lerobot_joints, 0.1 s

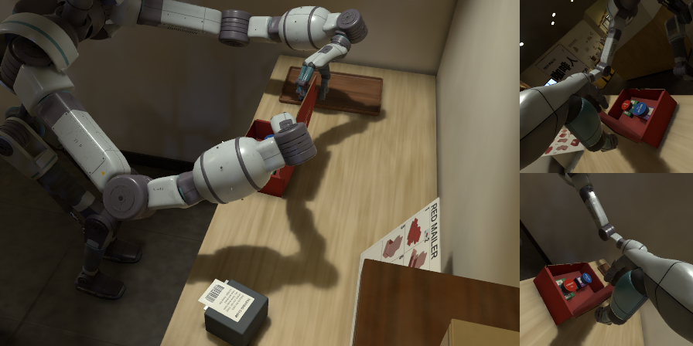R joints 87 31 -29 75 107 -99 -79, 796 -161 1016, 7 42 -90, -38 85 36, 65, tips 21 15 153, 30 100 155, 6 100 155. L joints 98 25 -43 59 114 -104 -94, 828 112 1014, 0 -43 -90, 59 73 -35, 65, tips 21 -16 153, 30 -101 154, 6 -101 154. Torso joints 401. Base. Camera 969 -1324 1979, -15 72 -67, 97 23 2
{"right_j1.pos": 87.1, "right_j2.pos": 30.7, "right_j3.pos": -28.9, "right_j4.pos": 74.6, "right_j5.pos": 107.2, "right_j6.pos": -98.7, "right_j7.pos": -78.5, "right_grip.pos": 54, "right_thumb_x.pos": 21.2, "right_thumb_y.pos": 15.2, "right_thumb_z.pos": 153.0, "right_index_x.pos": 30.0, "right_index_y.pos": 100.4, "right_index_z.pos": 154.7, "right_middle_x.pos": 6.1, "right_middle_y.pos": 100.3, "right_middle_z.pos": 154.7, "left_j1.pos": 98.1, "left_j2.pos": 24.9, "left_j3.pos": -42.8, "left_j4.pos": 58.7, "left_j5.pos": 113.7, "left_j6.pos": -104.0, "left_j7.pos": -93.5, "left_grip.pos": 54, "left_thumb_x.pos": 21.2, "left_thumb_y.pos": -15.6, "left_thumb_z.pos": 153.0, "left_index_x.pos": 29.5, "left_index_y.pos": -100.6, "left_index_z.pos": 154.4, "left_middle_x.pos": 5.5, "left_middle_y.pos": -101.1, "left_middle_z.pos": 154.3, "t1.pos": 401.5, "forward.pos": 0.0, "left.pos": 0.0, "turn_left.pos": 0.0}

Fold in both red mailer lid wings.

{"right_j1.pos": 83.3, "right_j2.pos": 34.0, "right_j3.pos": -27.6, "right_j4.pos": 83.7, "right_j5.pos": 103.3, "right_j6.pos": -89.9, "right_j7.pos": -66.2, "right_grip.pos": 55, "right_thumb_x.pos": 21.3, "right_thumb_y.pos": 15.1, "right_thumb_z.pos": 153.0, "right_index_x.pos": 30.0, "right_index_y.pos": 101.4, "right_index_z.pos": 154.7, "right_middle_x.pos": 6.1, "right_middle_y.pos": 100.2, "right_middle_z.pos": 154.7, "left_j1.pos": 94.6, "left_j2.pos": 29.2, "left_j3.pos": -41.1, "left_j4.pos": 68.2, "left_j5.pos": 112.4, "left_j6.pos": -94.6, "left_j7.pos": -79.9, "left_grip.pos": 55, "left_thumb_x.pos": 21.5, "left_thumb_y.pos": -15.4, "left_thumb_z.pos": 152.8, "left_index_x.pos": 29.5, "left_index_y.pos": -100.6, "left_index_z.pos": 154.4, "left_middle_x.pos": 5.5, "left_middle_y.pos": -101.1, "left_middle_z.pos": 154.2, "t1.pos": 401.8, "forward.pos": 0.3, "left.pos": 0.0, "turn_left.pos": 0.0}
